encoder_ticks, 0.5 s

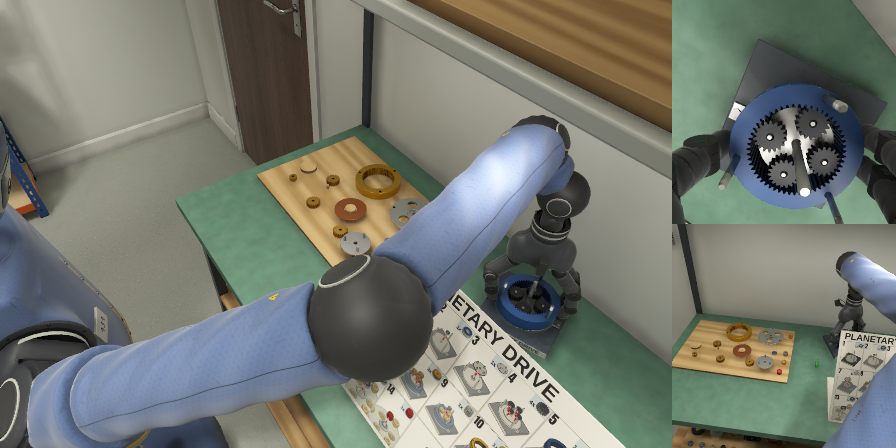R joints 133 32 -138 77 -78 38 169, 880 -411 54, 1 -1 -100, 70 -71 1, 107, tips 0 -56 178, 15 74 178, -15 74 178. Torso joints 341. Base. Camera 293 -747 844, 34 62 -71, 87 -49 -2
3565,2413,476,2921,1160,2484,3968,107,0,-56,178,15,74,178,-15,74,178,341,0,0,2048

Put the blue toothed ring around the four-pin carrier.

3560,2411,474,2909,1159,2491,3957,112,0,-58,179,15,77,178,-15,76,178,341,0,0,2048
